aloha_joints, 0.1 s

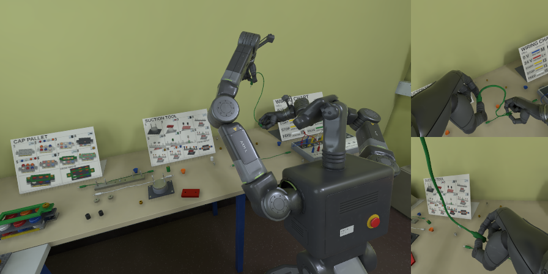R joints 119 44 -81 112 -100 53 -85, 534 -10 1027, -1 74 -67, 100 1 -1, 2, tips 17 34 106, 19 56 107, 6 45 63, -10 42 56, -22 42 51. L joints 154 17 -88 55 108 -92 52, 535 51 1272, -1 -32 -95, -100 1 1, 2, tips 17 -34 106, 18 -56 109, 7 -45 63, -10 -43 56, -22 -42 51. Torso joints 141. Base. Camera -323 524 1496, 86 -23 -46, -29 -96 -6
[2.689, 0.298, -1.528, 0.956, 1.890, -1.608, 0.899, 0.02, 0.017, -0.034, 0.106, 0.018, -0.056, 0.109, 0.007, -0.045, 0.063, -0.010, -0.043, 0.056, -0.022, -0.042, 0.051, 2.071, 0.760, -1.420, 1.954, -1.749, 0.918, -1.492, 0.02, 0.017, 0.034, 0.106, 0.019, 0.056, 0.107, 0.006, 0.045, 0.063, -0.010, 0.042, 0.056, -0.022, 0.042, 0.051, 0.141, 0.000, 0.000, 0.000]

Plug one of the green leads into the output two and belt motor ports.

[2.697, 0.273, -1.530, 0.910, 1.887, -1.622, 0.876, 0.00, 0.017, -0.036, 0.104, 0.020, -0.050, 0.105, 0.007, -0.045, 0.063, -0.010, -0.043, 0.056, -0.021, -0.041, 0.051, 2.052, 0.754, -1.421, 1.963, -1.777, 0.910, -1.472, 0.00, 0.018, 0.038, 0.104, 0.019, 0.052, 0.105, 0.006, 0.044, 0.063, -0.010, 0.043, 0.056, -0.022, 0.042, 0.051, 0.141, 0.000, 0.000, 0.000]
